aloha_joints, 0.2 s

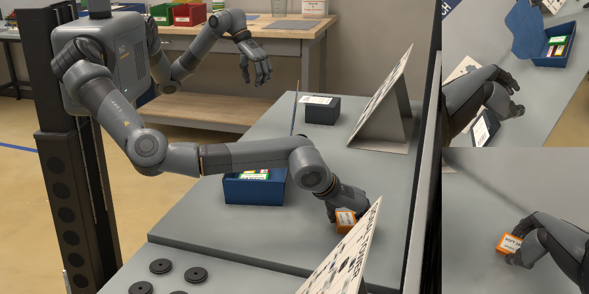R joints 41 32 -26 62 59 -53 9, 730 -227 827, -6 34 -94, 99 15 0, 42, tips 17 17 123, 26 75 125, 6 76 125, -15 76 121. L joints -4 39 20 142 65 -98 -6, 423 302 1011, 0 0 -100, -82 57 0, 34, tips 17 -22 123, 26 -72 125, 6 -72 124, -15 -71 121. Torso joints 654. Base. Camera 681 -1263 1477, -22 89 -41, 98 22 -5
[-0.065, 0.681, 0.355, 2.477, 1.139, -1.715, -0.102, 0.35, 0.017, -0.022, 0.123, 0.026, -0.072, 0.125, 0.006, -0.072, 0.124, -0.015, -0.071, 0.121, 0.712, 0.558, -0.447, 1.083, 1.021, -0.917, 0.153, 0.43, 0.017, 0.017, 0.123, 0.026, 0.075, 0.125, 0.006, 0.076, 0.125, -0.015, 0.076, 0.121, 0.654, 0.000, 0.000, 0.000]

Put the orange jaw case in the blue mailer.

[-0.067, 0.680, 0.357, 2.480, 1.139, -1.715, -0.101, 0.35, 0.017, -0.021, 0.124, 0.026, -0.072, 0.125, 0.006, -0.072, 0.124, -0.015, -0.071, 0.121, 0.684, 0.615, -0.416, 1.218, 1.016, -0.993, 0.210, 0.28, 0.020, 0.056, 0.110, 0.024, 0.053, 0.119, 0.006, 0.062, 0.121, -0.015, 0.070, 0.120, 0.654, 0.000, 0.000, 0.000]
